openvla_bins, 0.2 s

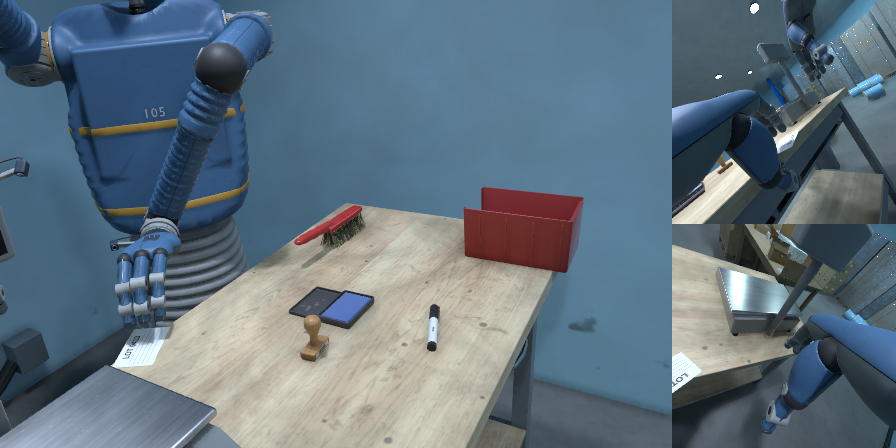R -582 176 930, 8 92 39, 24 36 -90, 154, tips 26 -17 196, 37 167 198, 7 168 200, -22 169 194. L -398 201 1170, 17 93 -32, -6 33 94, 101, tips 27 -12 198, 37 -138 200, 7 -141 199, -22 -140 193. Camera 1439, -8 -92 -39

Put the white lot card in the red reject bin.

128 128 128 128 128 128 255 128 128 128 128 128 128 128 128 128 128 128 128 129 134 119 105 132 125 138 128 124 128 128 135 128 128 134 128 128 134 128
